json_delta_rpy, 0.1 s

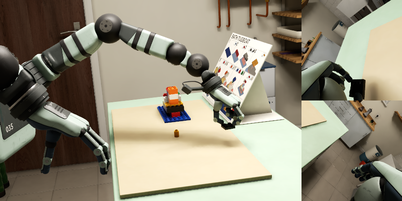R 464 -372 213, 0 0 -100, 98 21 0, 81, tips 13 -10 103, 18 89 104, 3 89 105, -11 90 102. L 683 223 71, 0 0 -100, -94 33 0, 16, tips 14 -20 91, 14 -59 92, 5 -37 53, -8 -36 48. Base. Camera 748 -957 490, -23 94 -27, 97 22 -8

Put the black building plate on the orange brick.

{"left": {"position": {"x": -14.2, "y": 18.4, "z": 6.5}, "rotation": {"roll": 0.0, "pitch": -0.1, "yaw": -0.3}, "grip": 0.01}}
